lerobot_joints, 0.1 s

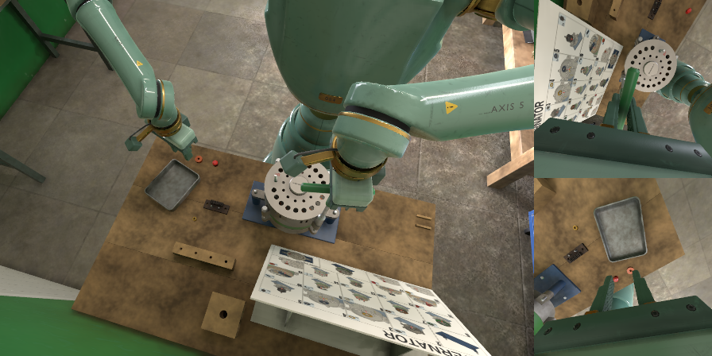R joints 99 69 -122 120 -125 76 -128, 367 -334 891, -1 0 -100, -33 -94 0, 33. L joints 119 16 -108 93 140 -94 20, 464 41 1098, 1 0 -100, -98 -20 -1, 14. Torso joints 359. Base. Camera 675 -20 1574, -40 -11 -91, -28 96 0
{"right_j1.pos": 99.4, "right_j2.pos": 68.9, "right_j3.pos": -122.4, "right_j4.pos": 119.7, "right_j5.pos": -125.3, "right_j6.pos": 76.1, "right_j7.pos": -128.4, "right_grip.pos": 30, "left_j1.pos": 119.4, "left_j2.pos": 16.0, "left_j3.pos": -108.1, "left_j4.pos": 92.7, "left_j5.pos": 140.1, "left_j6.pos": -93.6, "left_j7.pos": 20.3, "left_grip.pos": 13, "t1.pos": 358.6, "forward.pos": 0.0, "left.pos": 0.0, "turn_left.pos": 0.0}

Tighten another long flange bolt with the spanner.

{"right_j1.pos": 99.4, "right_j2.pos": 68.9, "right_j3.pos": -122.4, "right_j4.pos": 119.7, "right_j5.pos": -125.3, "right_j6.pos": 76.1, "right_j7.pos": -128.4, "right_grip.pos": 30, "left_j1.pos": 124.1, "left_j2.pos": 14.3, "left_j3.pos": -114.2, "left_j4.pos": 92.5, "left_j5.pos": 142.9, "left_j6.pos": -88.1, "left_j7.pos": 43.7, "left_grip.pos": 0, "t1.pos": 358.6, "forward.pos": 0.0, "left.pos": -0.1, "turn_left.pos": 0.0}
